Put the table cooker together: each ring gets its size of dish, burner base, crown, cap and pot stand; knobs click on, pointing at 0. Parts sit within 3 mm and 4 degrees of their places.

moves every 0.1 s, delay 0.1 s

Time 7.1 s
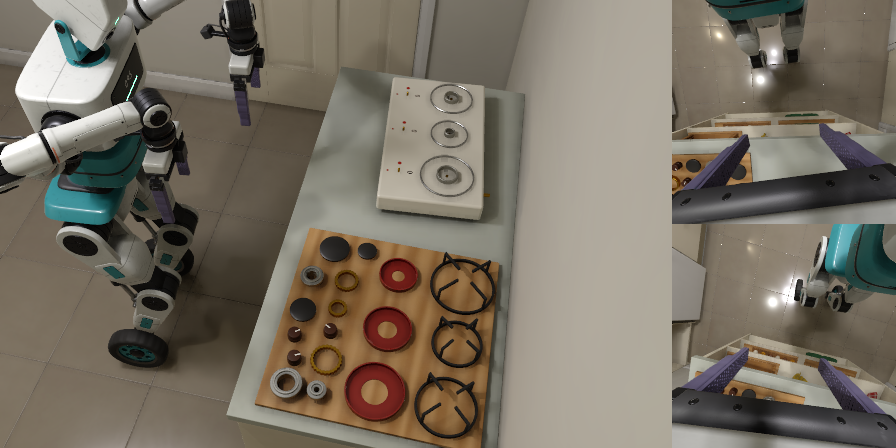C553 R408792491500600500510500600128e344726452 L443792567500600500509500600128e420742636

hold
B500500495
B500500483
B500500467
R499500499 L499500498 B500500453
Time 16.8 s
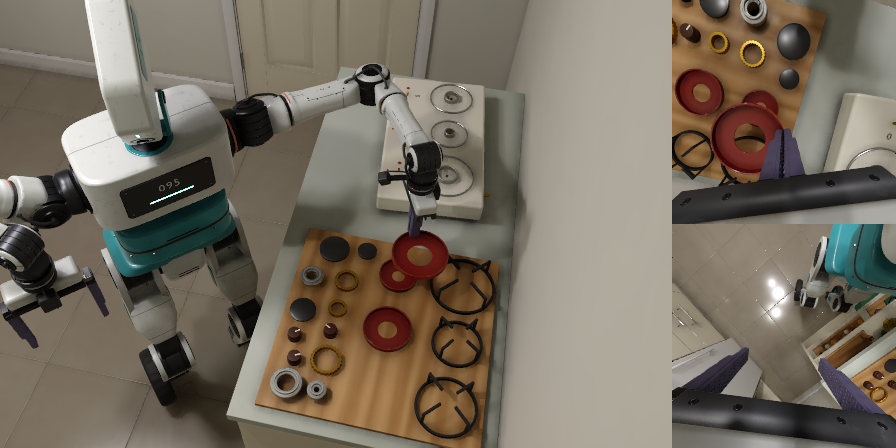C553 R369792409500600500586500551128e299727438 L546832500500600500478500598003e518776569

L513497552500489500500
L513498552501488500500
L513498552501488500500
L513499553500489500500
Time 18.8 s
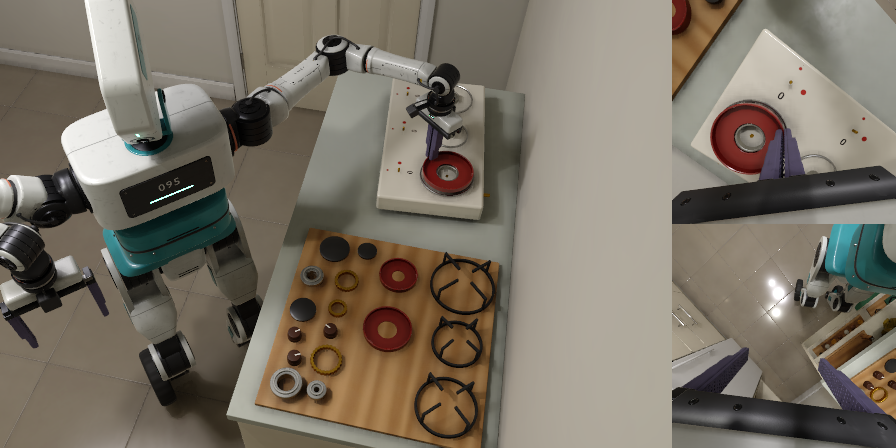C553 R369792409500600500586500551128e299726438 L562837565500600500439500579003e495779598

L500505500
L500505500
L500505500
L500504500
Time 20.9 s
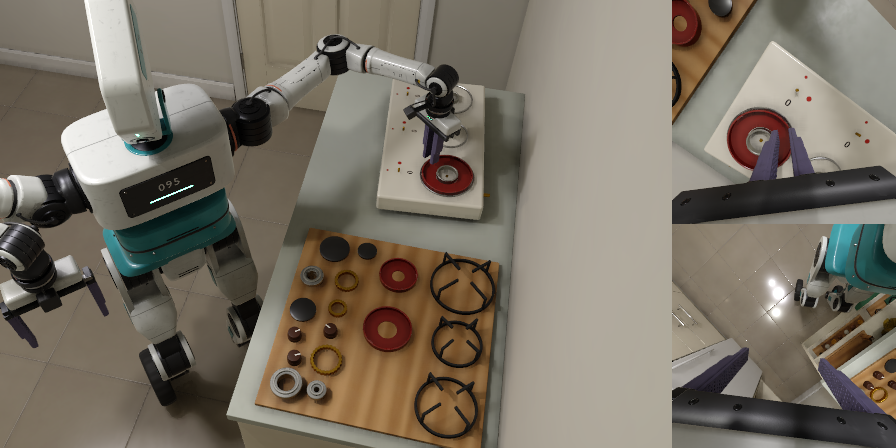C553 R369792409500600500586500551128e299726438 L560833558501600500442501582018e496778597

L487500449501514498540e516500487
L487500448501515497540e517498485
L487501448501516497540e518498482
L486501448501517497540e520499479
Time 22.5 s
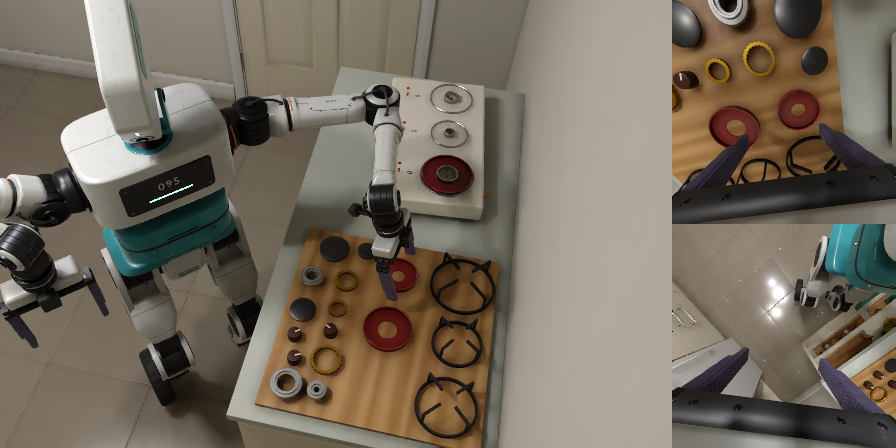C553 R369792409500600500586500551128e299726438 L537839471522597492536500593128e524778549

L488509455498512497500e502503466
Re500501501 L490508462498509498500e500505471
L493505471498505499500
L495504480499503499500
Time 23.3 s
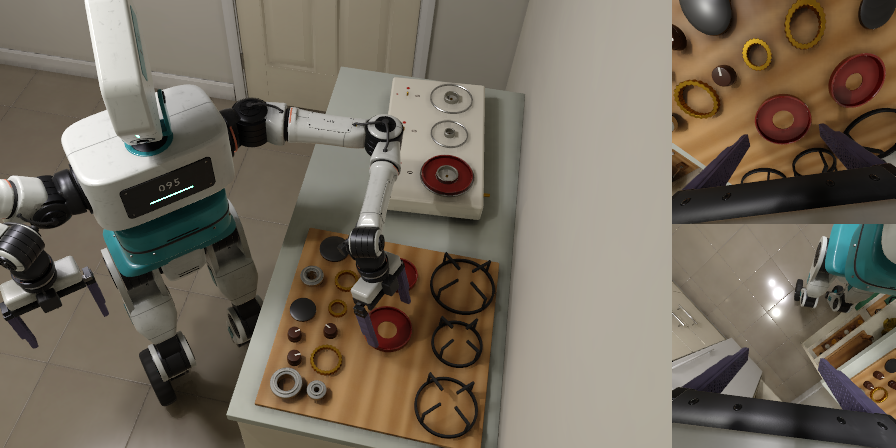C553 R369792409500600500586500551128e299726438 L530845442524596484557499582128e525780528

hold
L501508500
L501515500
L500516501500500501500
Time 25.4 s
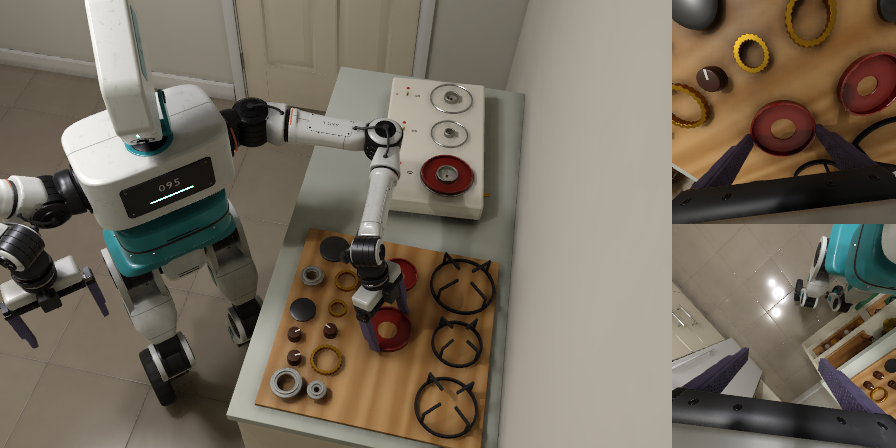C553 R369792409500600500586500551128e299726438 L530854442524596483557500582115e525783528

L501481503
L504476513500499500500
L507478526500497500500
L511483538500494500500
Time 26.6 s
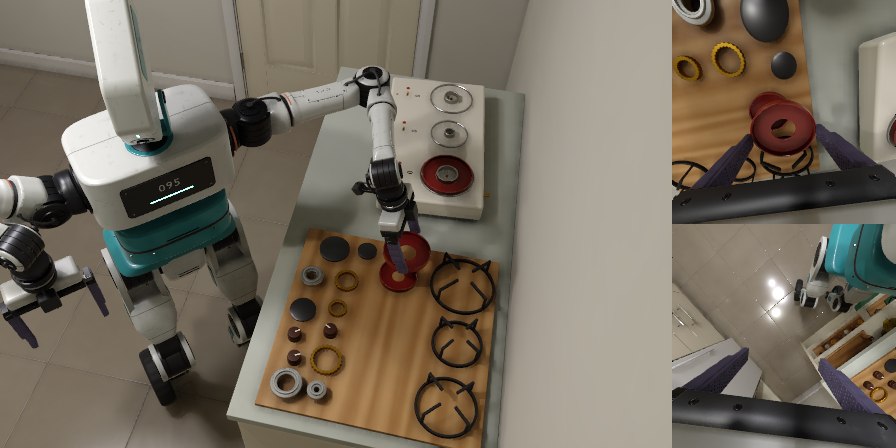C553 R369792409500600500586500551128e299727438 L543836490528596492527501596115e519778568

L514490550501487500500
L514490550500487500500
L514490550500487500500
L514492551501486500500
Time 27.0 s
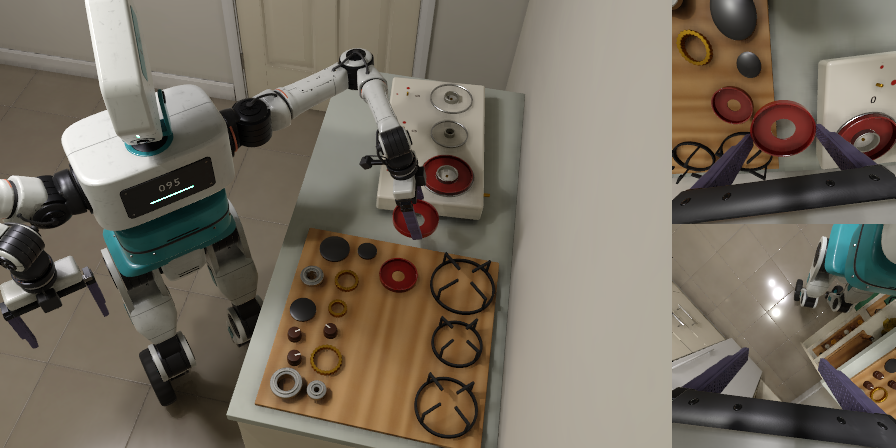C553 R369792409500600500586500551128e299727438 L549832509528596496510501599115e510777584

L514494551501486500500e479503523
L514496551501486500500e479504522
L515498552501485500500e479502520
L515500552501485499500e480500518
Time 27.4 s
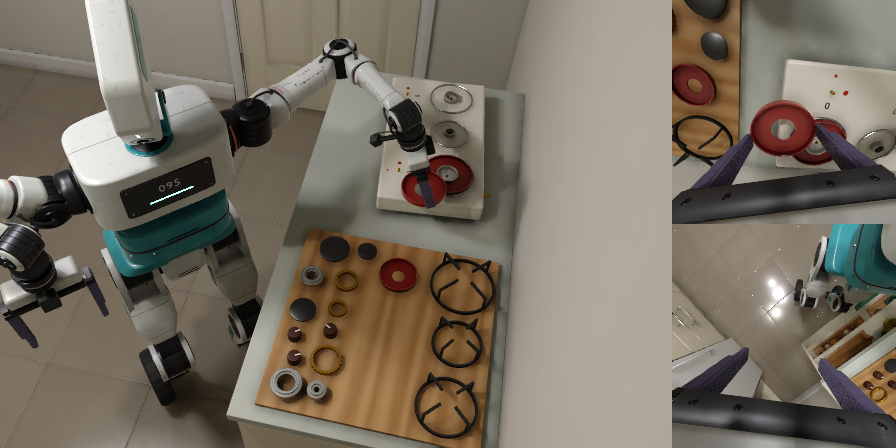C553 R369792409500600500586500551128e299727438 L555830532528596503489500599115e499778594

L514500551500486499500e480502514
L514499551500486500500e483503512
L514500551501486500500
L514500551501486500500
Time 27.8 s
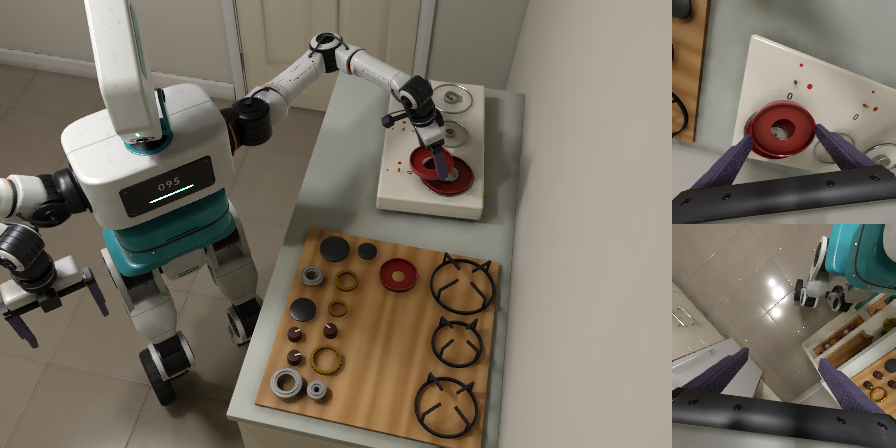C553 R369792409500600500586500551128e299726438 L562830555527596509467501594115e491779601

L514499551501486499500
L514499551501487499500e493501504
L514499551501487499500e497501502
L515500551500487500500e498500501
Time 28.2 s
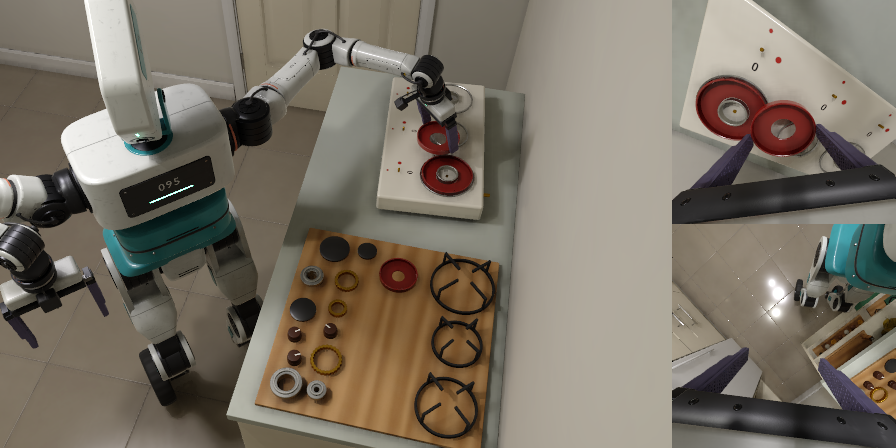C553 R369792409500600500586500551128e299726438 L569830580524596515446500584115e487778604

L515500551500488500500e502498499
L514499550501489499500e504498498
L514499550501489499500e509498496
L515499551501489499500e511497492
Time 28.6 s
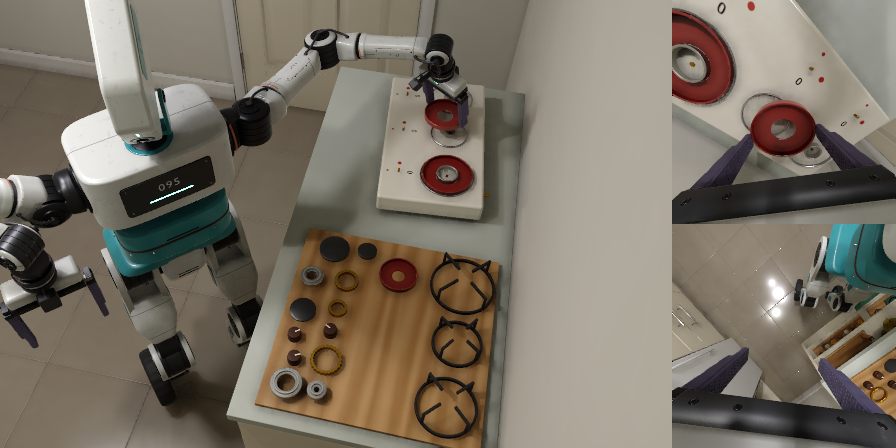C553 R369792409500600500586500551128e299726438 L575830603521596519431500573115e488778603

L515500550501490499500e514498490
L513501544501492499500
L511503536502494499500
L508508524502497500500
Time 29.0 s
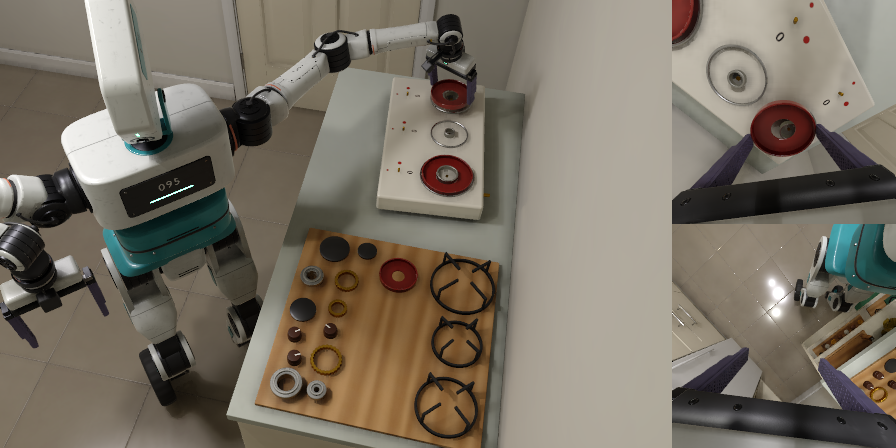C553 R369792409500600500586500551128e299726438 L580830622518596521422501563115e494777599

L505511513
L503508505
hold
hold
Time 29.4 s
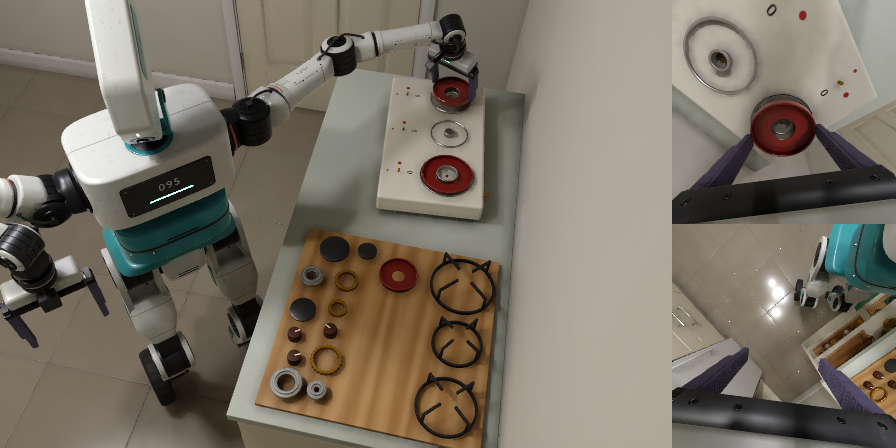C553 R369792409500600500586500551128e299726438 L582834629517596523421500561115e498777596

hold
L500503499
L501506498
L501506499
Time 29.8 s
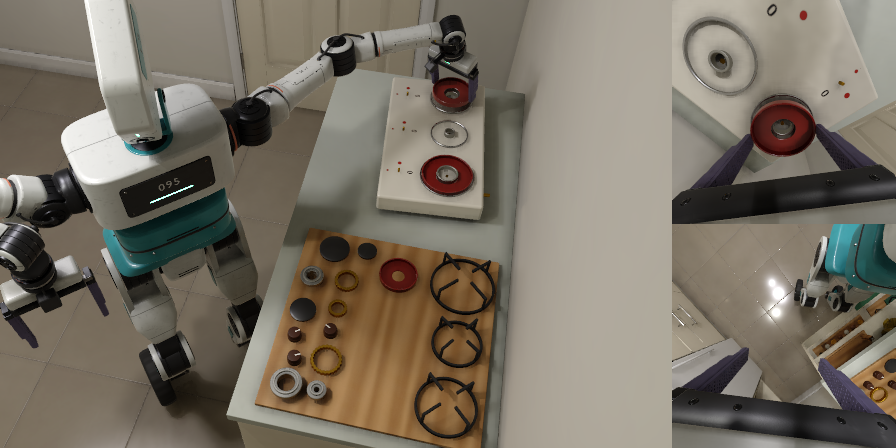C553 R369792409500600500586500551128e299726438 L582835629517596523421500561115e498777596

L500506499
L500506500
L500505500
L500505500
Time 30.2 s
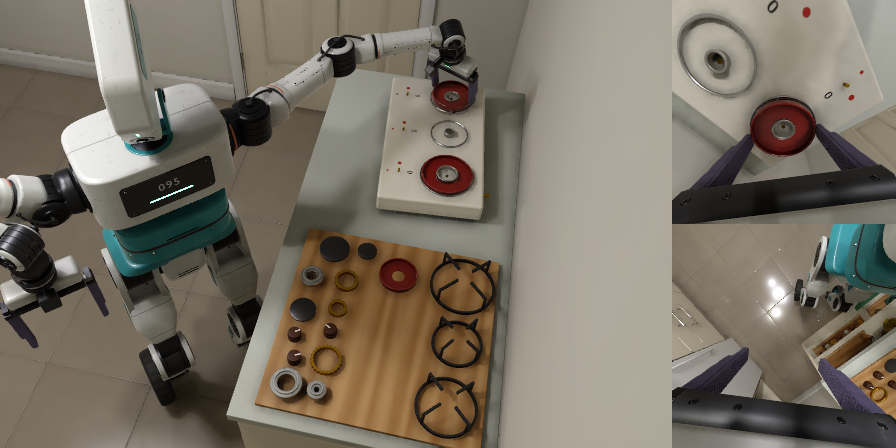C553 R369792409500600500586500551128e299726438 L583838629517596523421500561115e498778596

L500505500
L500504500
hold
hold
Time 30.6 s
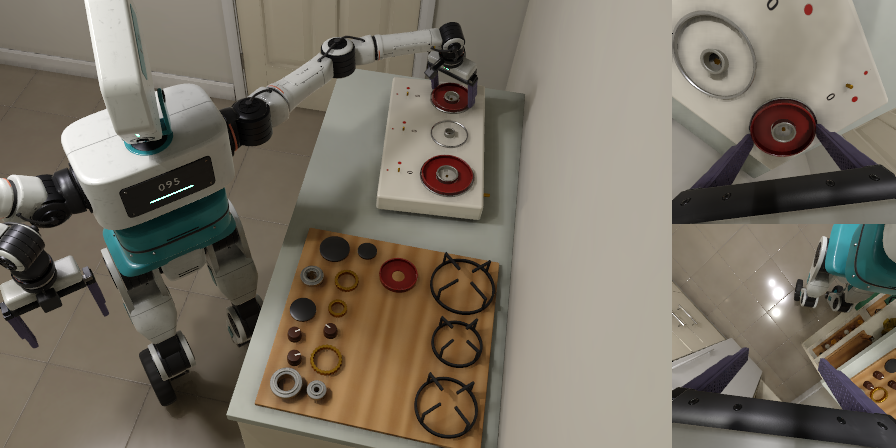C553 R369792409500600500586500551128e299726438 L583840629518596523421500561115e498779596

hold
L500500500500500500514
hold
hold
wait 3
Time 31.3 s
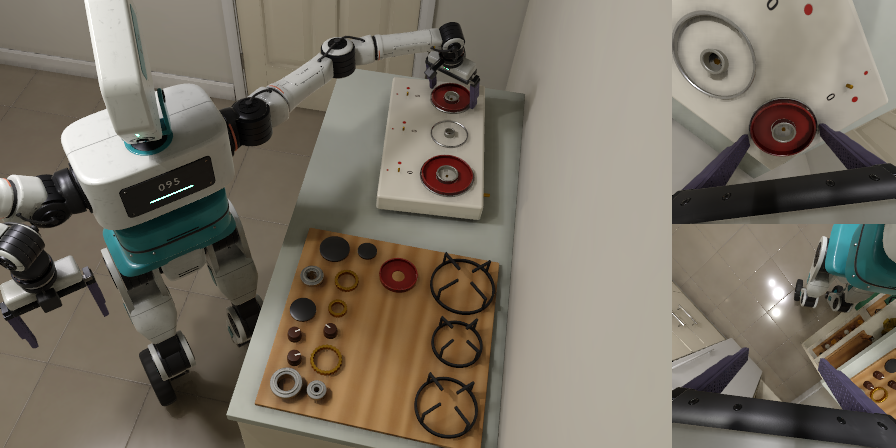C553 R369792409500600500586500551128e299726438 L583840629518596523421500561128e498779596

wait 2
L499490499
L499481496
L495480485500502500500
L491485471499504501500e486501511
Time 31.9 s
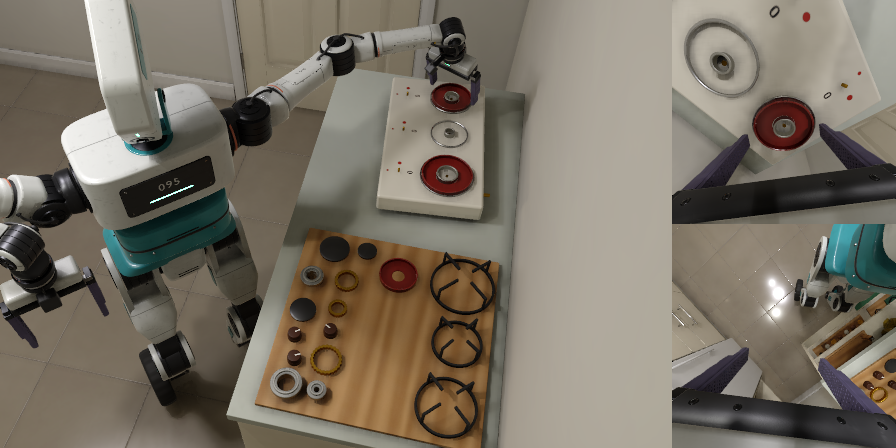C553 R369792409500600500586500551128e299726438 L582834627518596523421500561128e497777596

L487492458499507501500e483504513
L485498450498510502480e483504512
L483501447497512503500e487503508
L483501445497513503500e492503505
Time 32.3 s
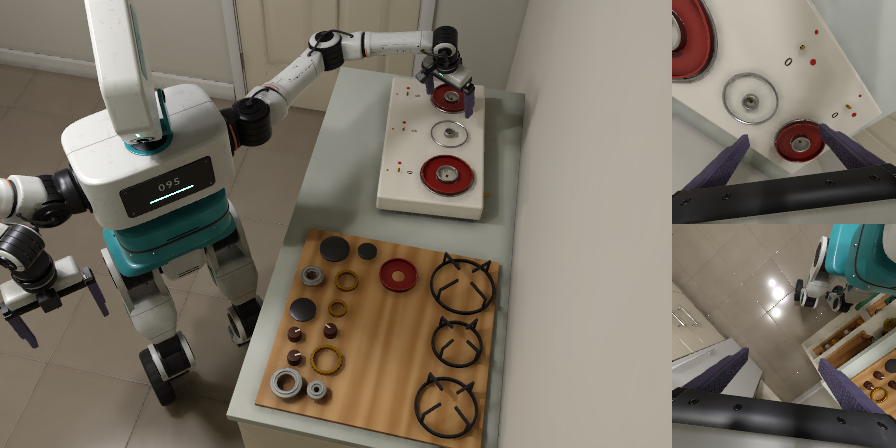C553 R369792409500600500586500551128e299726438 L577831611519596520428499569128e490778602

L483502445497513503500e495503503
L483502446497514503500e499502501
L483501446497515504500e501503499
L483501445497515504500e505502497
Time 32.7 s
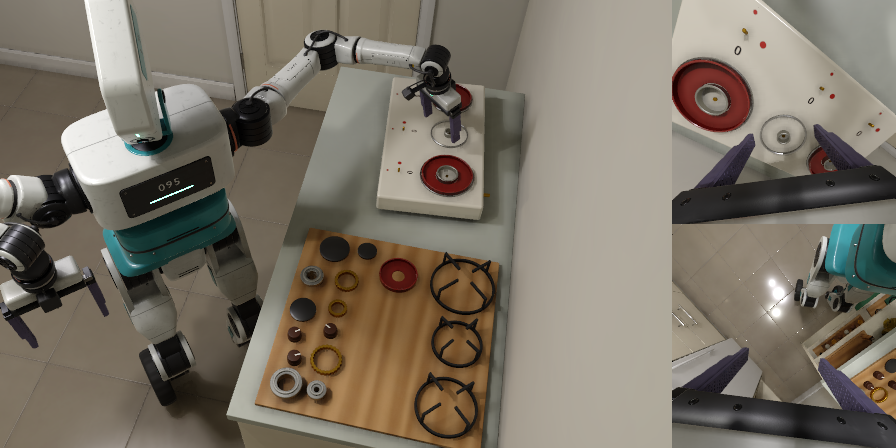C553 R369792409500600500586500551128e299726438 L569831585519597513446499584108e487779603

L484501445497515504500e508501495
L484501446498515504500e512502492
L484501445498516504500
L484501446498516505500
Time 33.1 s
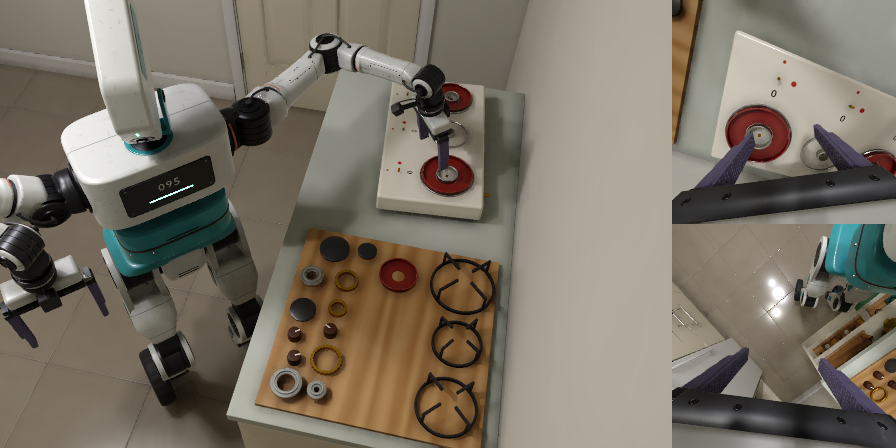C553 R369792409500600500586500551128e299726438 L562831561516598506466499594108e491779601

L483501446498515505500
L483501447499515504500
L484502447499515504500
L484502447499515504500e523500477
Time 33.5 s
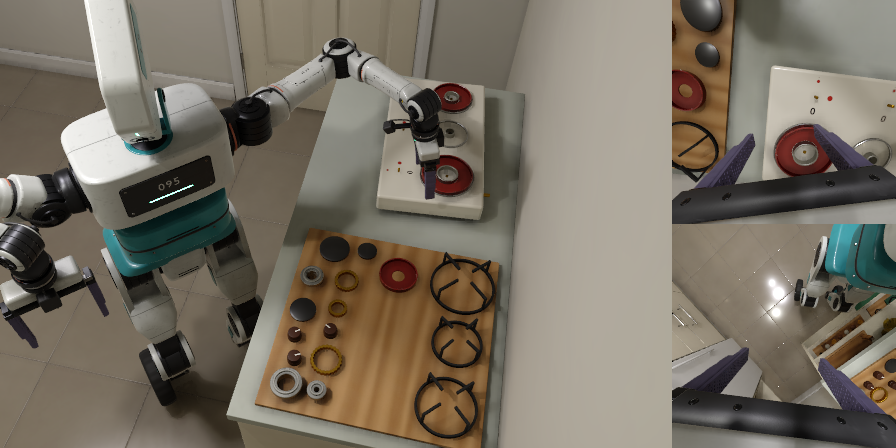C553 R369792409500600500586500551128e299726438 L554832537511599502490499599108e499778595

L484505448499515504500e524501474
L484508449500514503500
L484512449500513503500
L485516450499512503500
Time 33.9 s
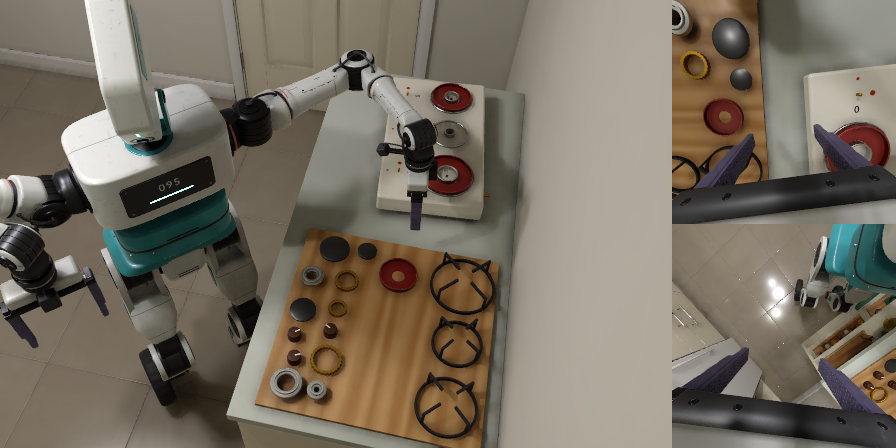C553 R369792409500600500586500551128e299726438 L548834517506600500509499600108e510778583

L486517450499511503500
L485517452500511503500
L487515457500509502500
L489513463500507501500
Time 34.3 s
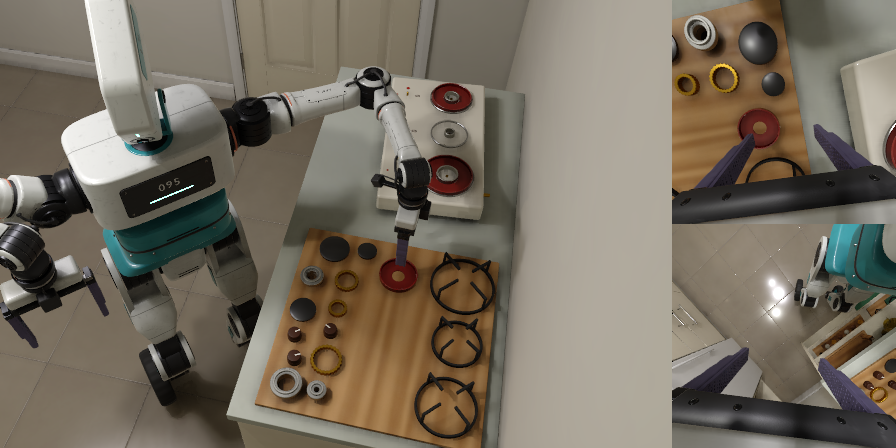C553 R369792409500600500586500551128e299726438 L540842492501600500529499596108e519778567

L492510472500504501500
L494507481499502500500e505499484
L497503490499501500500e503497494
L499501497
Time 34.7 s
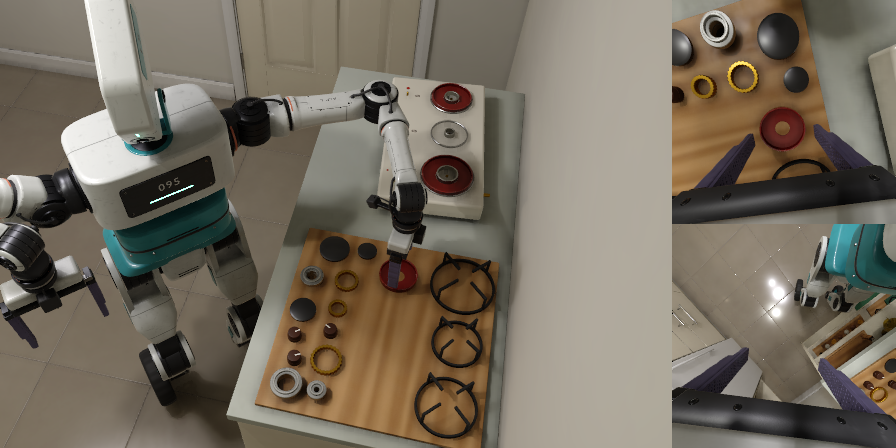C553 R369792409500600500586500551128e299726438 L537846482500600501534500594108e523779555

hold
hold
hold
hold
L500507500
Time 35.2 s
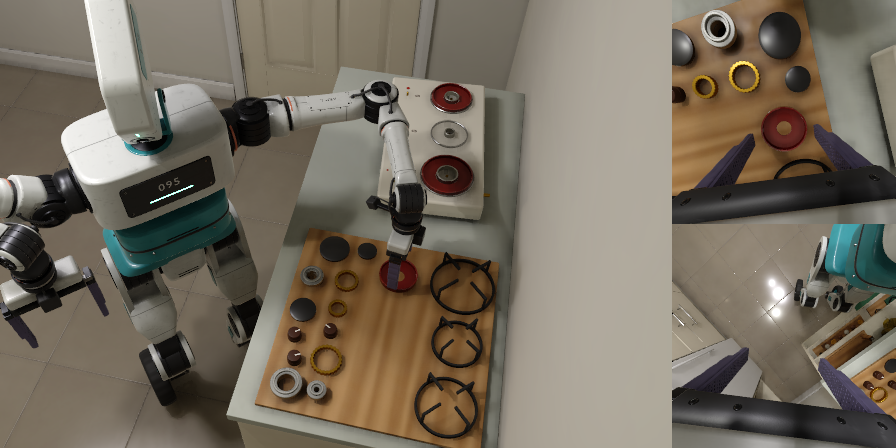C553 R369792409500600500586500551128e299726438 L537846481500600500534500594108e523778555

L501514500
L501515500
L500513500
L499511500
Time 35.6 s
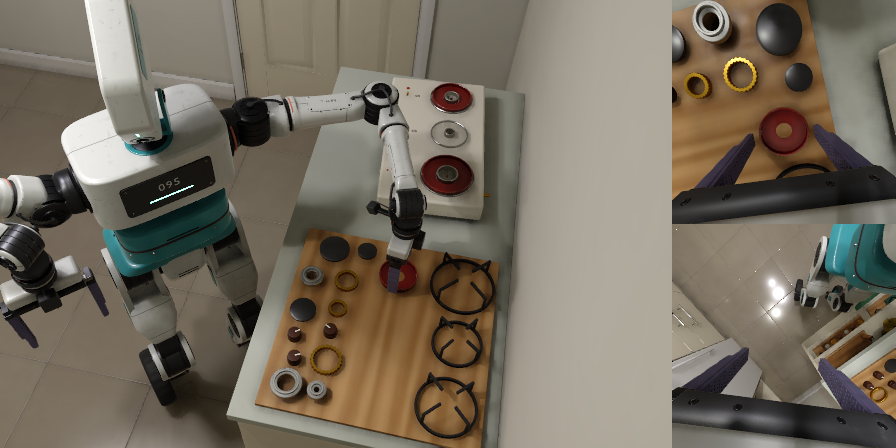C553 R369792409500600500586500551128e299726438 L537852481500600500534500594108e523779555

L500508500
L500505500
hold
L500501500
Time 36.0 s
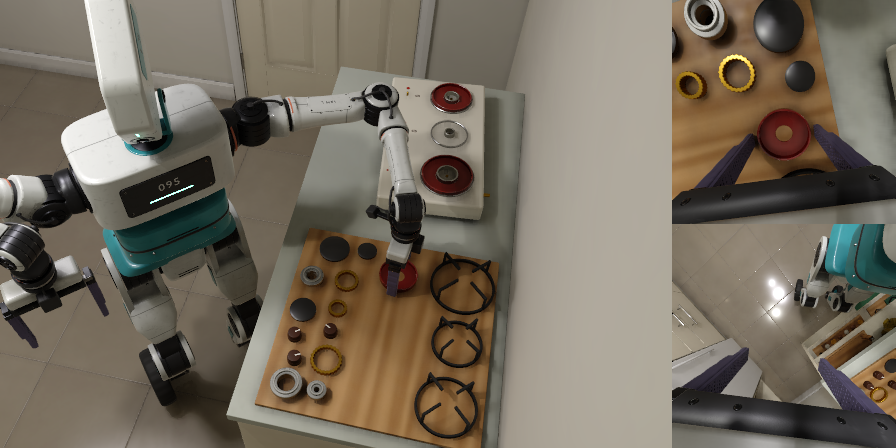C553 R369792409500600500586500551128e299726438 L537855481500600500534500594108e523780555

L500500500500500500480
hold
hold
hold
hold
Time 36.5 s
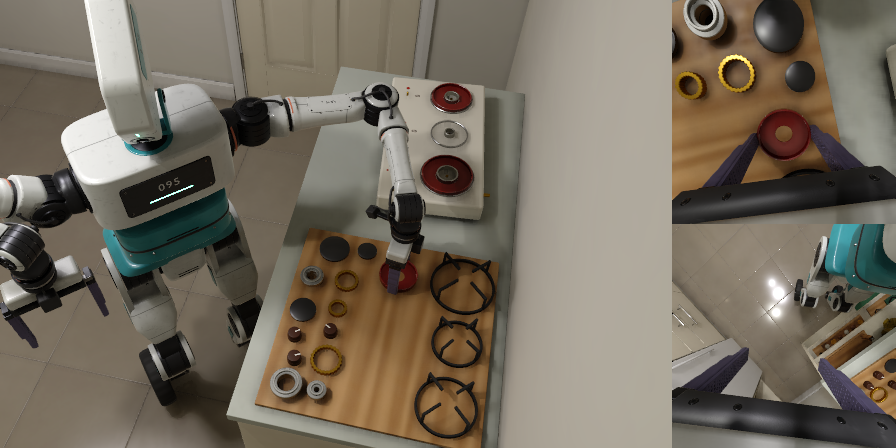C553 R369792409500600500586500551128e299726438 L537855481500600500534500594095e523780555

hold
L500500500500500500492
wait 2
L501490501
L501480503
L504476512500498500500
L508475523500496500500
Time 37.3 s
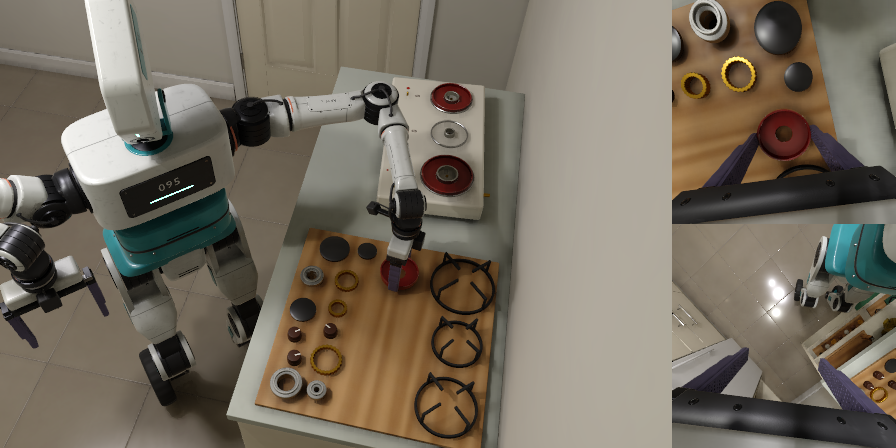C553 R369792409500600500586500551128e299726438 L537851482500600500534500594095e523779555

L513477535500492500500
L516481544500488500500
L516483547501486500500
L516483547501485500500
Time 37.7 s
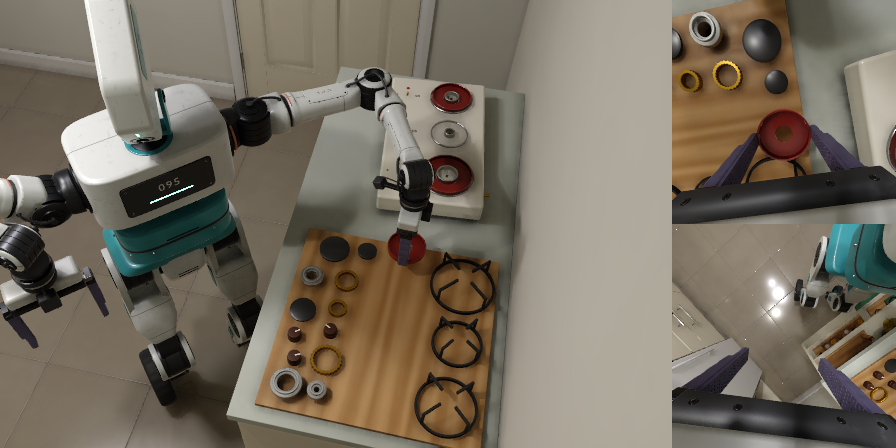C553 R369792409500600500586500551128e299726438 L543841496500600499523501597095e519777568

L517483547501483500500
L517484547500483500500
L517486547500483500500
L516489546501482500500e486503520
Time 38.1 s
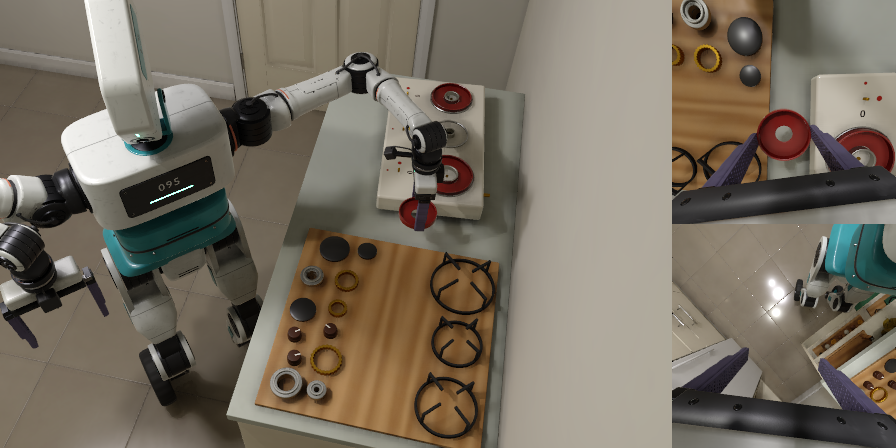C553 R369792409500600500586500551128e299726438 L549834514500600500501500600095e511777581

L516494545501482500500e487504517
L516498545501482500500e487503516
L516500546501482500500e487501514
L517500546500482500500e488502511
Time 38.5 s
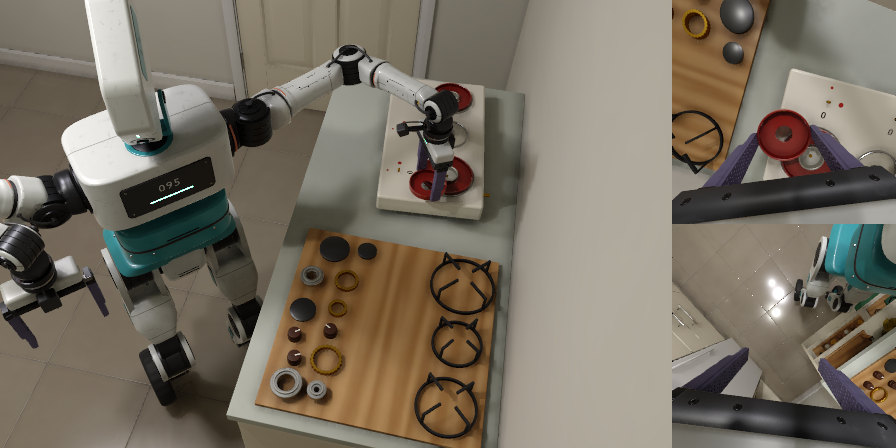C553 R369792409500600500586500551128e299727438 L556830535500600499474501597095e505778589

L517500546500482500500e489501510
L517500547501482499500e491501508
L517500548501483499500e494500506
L517500549501483500500e496500503
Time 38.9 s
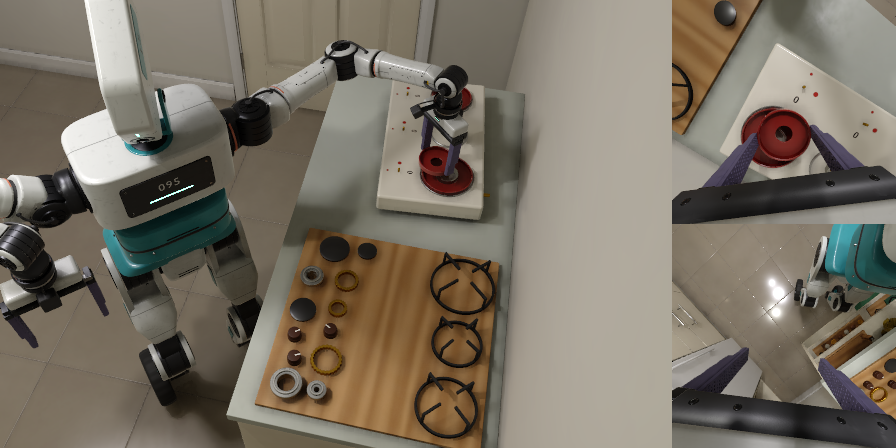C553 R369792409500600500586500551128e299726438 L565830558500600499445500584095e500779594

L518500550501484500500e500499500
L518500549501485499500e503498498
L516501543501488499500
L513503535501491499500
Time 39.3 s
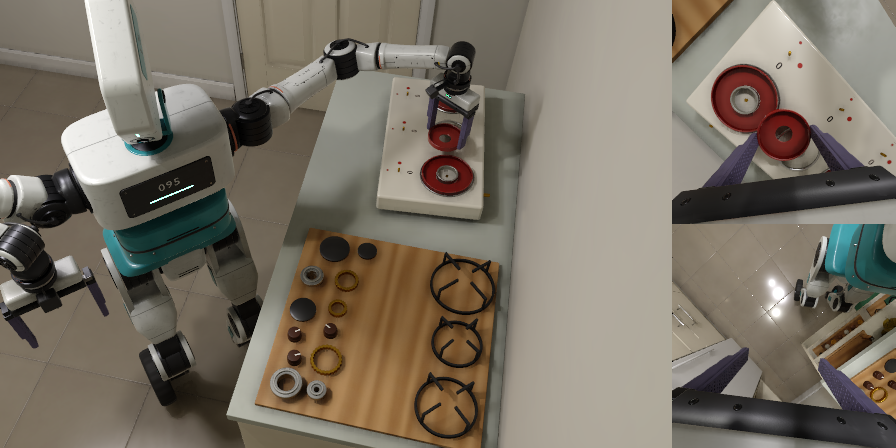C553 R369792409500600500586500551128e299726438 L571830577499600499428500570095e500778594

L509508523501495499500
L506512513
L503508506
hold
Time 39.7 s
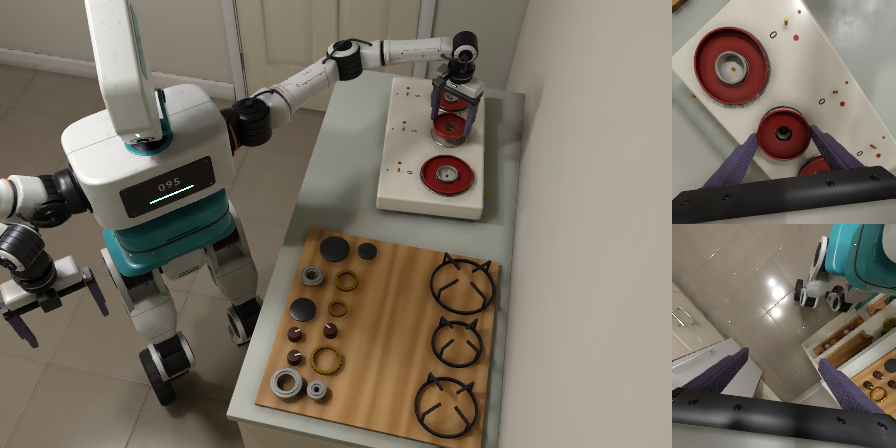C553 R369792409500600500586500551128e299726438 L576833591500600499420500560095e502778592

hold
L500504498
L501507498
L501507498
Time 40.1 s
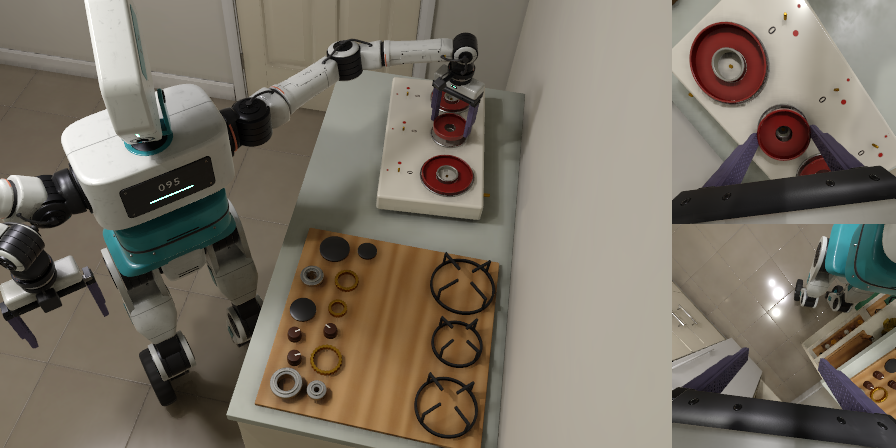C553 R369792409500600500586500551128e299726438 L577835591500600500421500561095e502778592

L500506499
L500506500
L500506500
L500505500
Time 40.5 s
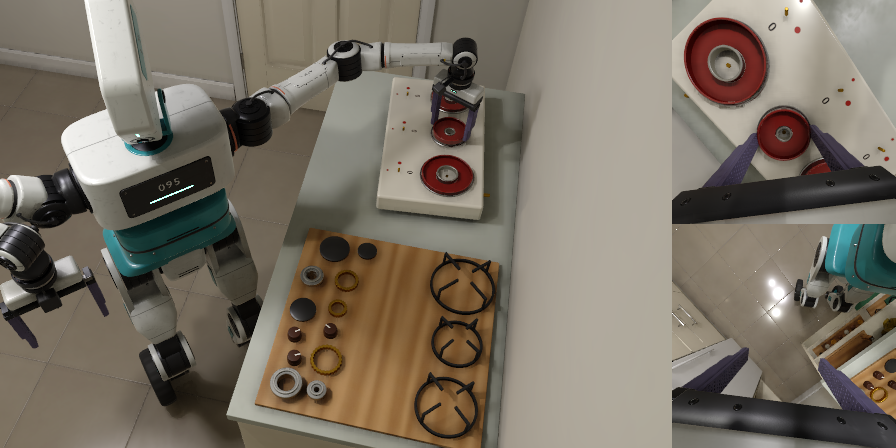C553 R369792409500600500586500551128e299726438 L577838591500600500421500561095e502778592

L500505500
L500504500
L500502500
hold
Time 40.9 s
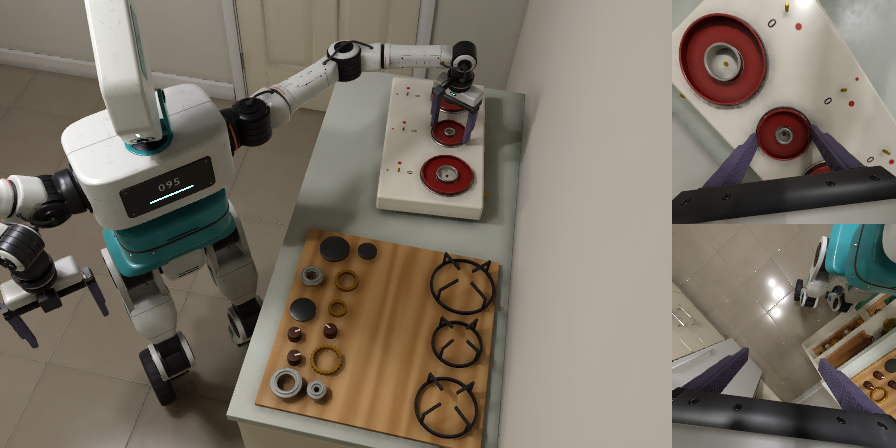C553 R369792409500600500586500551128e299726438 L577840591500600500421500561095e502778592

hold
L500501500500500500514
hold
hold
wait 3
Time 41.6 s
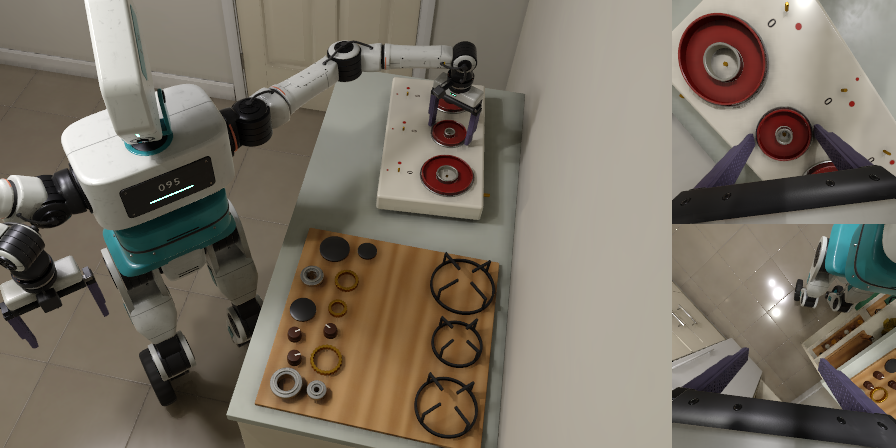C553 R369792409500600500586500551128e299726438 L577841591500600500421500561109e502778592

hold
hold
L499490499
L498480496
L491480486500502500500e495500505
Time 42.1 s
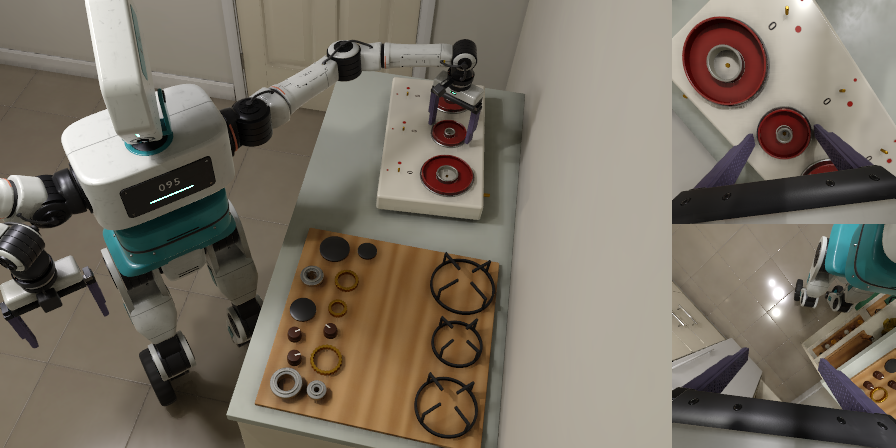C553 R369792409500600500586500551128e299726438 L577838591500600500421500561109e502778592

L484485473500504500500e491503510
Re500500500 L479492463500507500500e489504510
L475497456500510500475e491504508
L473500453500511501500
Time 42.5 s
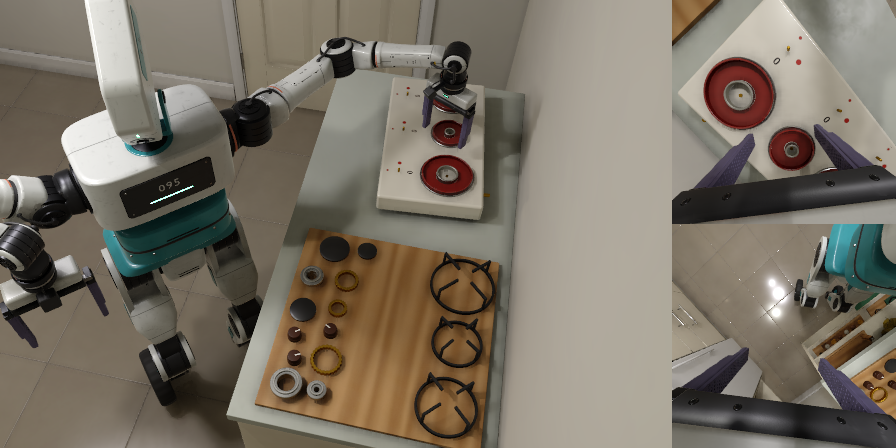C553 R369792409500600500586500551128e299726438 L569832578501600500426500567109e498779596

L473500452499512501500
L473500452499512501500
L472500452499513501500e502504498
L472500452499513501500
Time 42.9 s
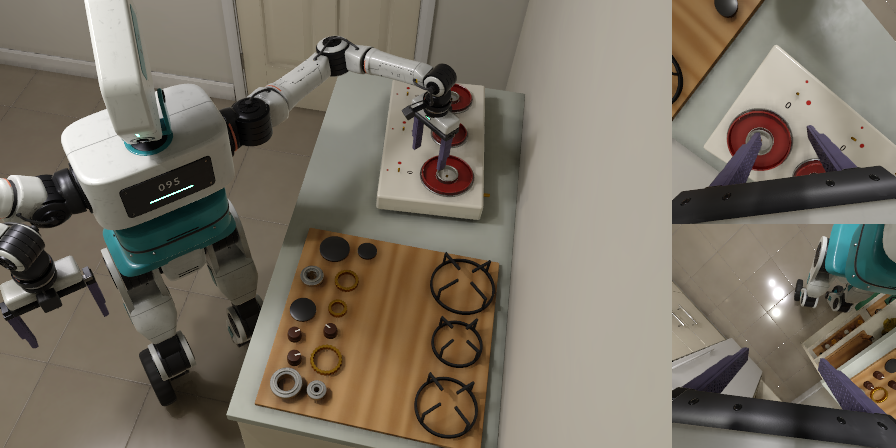C553 R369792409500600500586500551128e299726438 L557832557501600501439500579084e495779598

L473500452499514501500
L473500452499514502500
L473500452499514501500
L473500452499515501500
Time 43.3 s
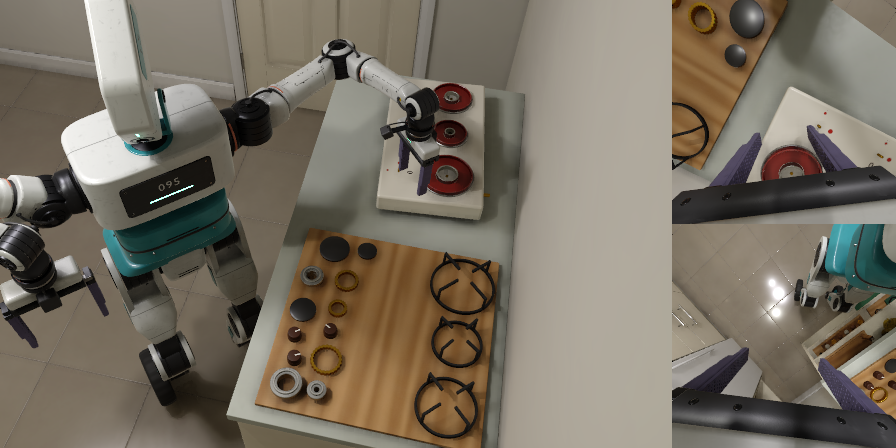C553 R369792409500600500586500551128e299726438 L545832536501600500457500590084e499779595

L473500453500515501500
L473500453500515501500
L473500453499515501500
L473500453499515501500
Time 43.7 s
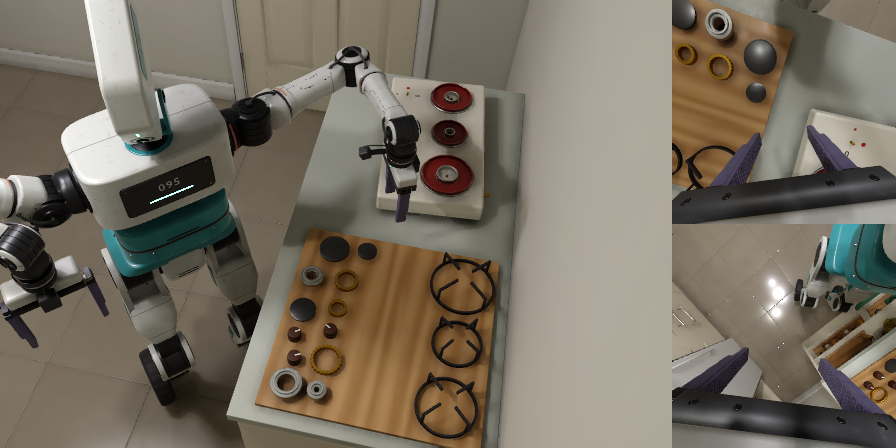C553 R369792409500600500586500551128e299726438 L533832515500600501479499598084e507778586

L473500453499516500500
L474502453499516500500
L474504453500515501500
Re500500500 L473505454500515501500e518496456
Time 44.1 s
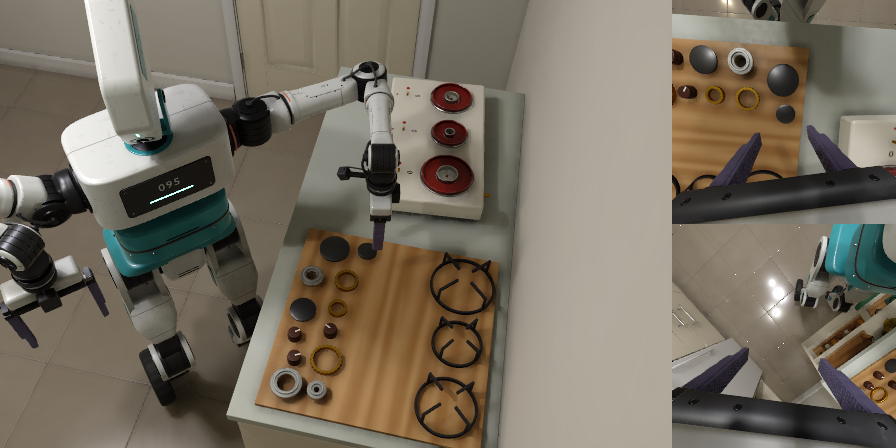C553 R369792409500600500586500551128e299726438 L521832494500600500503500600084e517777571

L473505454499515500500
L474505453499515500500
L474506454499515501500
L474506454499515500500
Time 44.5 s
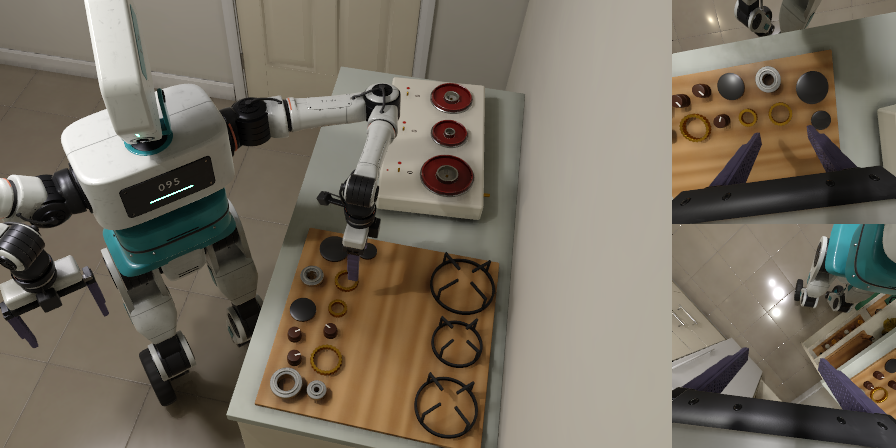C553 R369792409500600500586500551128e299726438 L509835474500600501526499597084e524775549

L474506453499514500500
L473506453499514500500e496498447
L473506454499514500500e492497448
L474505454499513500500
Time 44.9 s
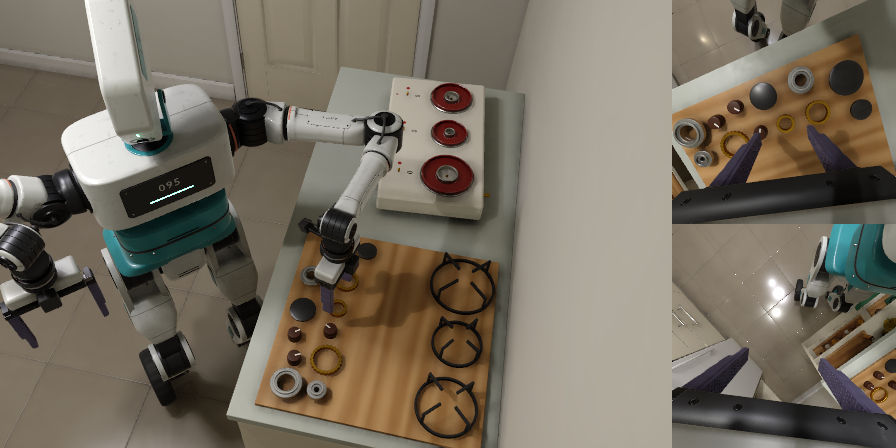C553 R369792409500600500586500551128e299726438 L497837453500600501547499588084e524775526

L474505454499513500500
L474506454499513500500
L474506454499512500500
L474506454499511500500
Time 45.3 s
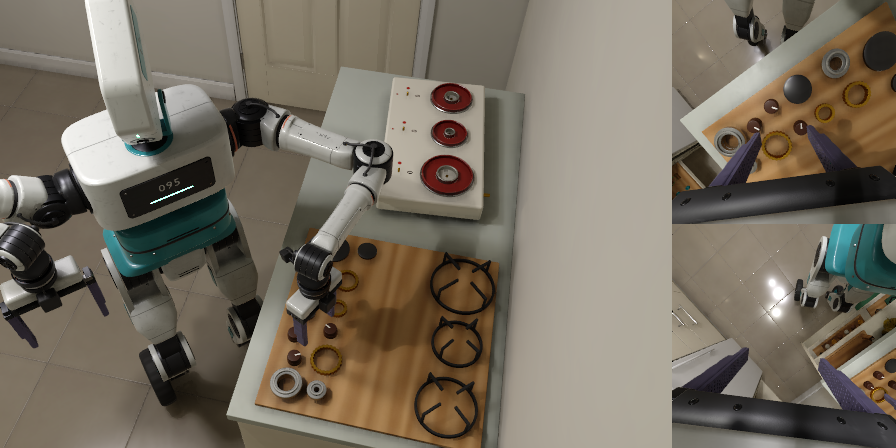C553 R369792409500600500586500551128e299726438 L487839435500600501562499579084e518776503

L474506454499511500500
L477505459499509500500
L481504465499507500500
L486503473499505500500
